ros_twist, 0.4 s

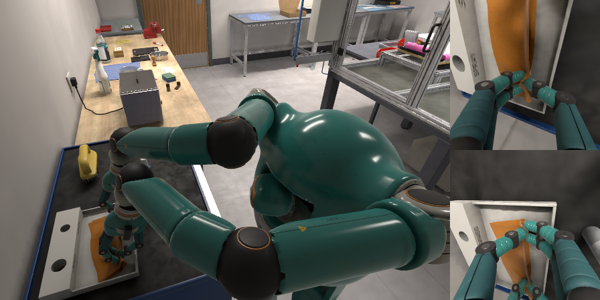R 472 -285 28, 30 -6 -95, -93 19 -31, 0, tips 0 -6 144, 12 7 145, -12 6 146. L 502 -146 28, 35 -7 -93, -92 19 -36, 0, tips 0 7 143, 12 -8 145, -12 -8 145. Base. Camera 472 309 619, -42 -69 -60, -85 53 -1

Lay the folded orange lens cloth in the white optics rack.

right_twist: {linear: {x: -0.001, y: 0.001, z: 0.000}, angular: {x: 0.02, y: 0.13, z: 0.00}}
right_gripper: {position: 0.003}
right_thumb: {thumb_x: 0.000, thumb_y: -0.034, thumb_z: 0.010}
right_index: {index_x: 0.000, index_y: 0.027, index_z: 0.006}
right_middle: {middle_x: 0.000, middle_y: 0.027, middle_z: 0.007}
left_twist: {linear: {x: 0.000, y: 0.001, z: -0.001}, angular: {x: 0.01, y: 0.06, z: 0.00}}
left_gripper: {position: 0.006}
left_thumb: {thumb_x: 0.000, thumb_y: 0.032, thumb_z: 0.011}
left_index: {index_x: 0.000, index_y: -0.027, index_z: 0.008}
left_middle: {middle_x: 0.000, middle_y: -0.026, middle_z: 0.007}
cmd_vel: {linear: {x: 0.000, y: 0.000}, angular: {z: 0.000}}
